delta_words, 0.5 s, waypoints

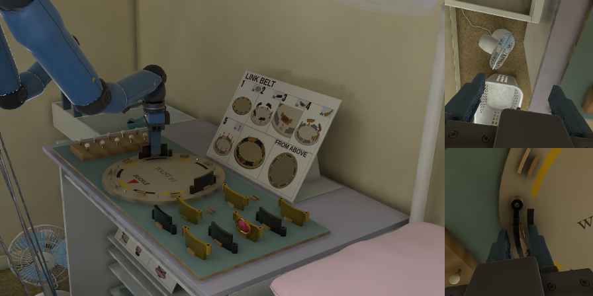R -196 598 1614, 0 100 0, 29 0 -96, 30. L -507 552 1856, 0 100 0, 57 0 -82, 94. Base. Camera 648, 1 34 94, 100 -2 0

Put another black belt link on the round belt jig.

R up 10 away 1 open 1 L right 0 B500500500
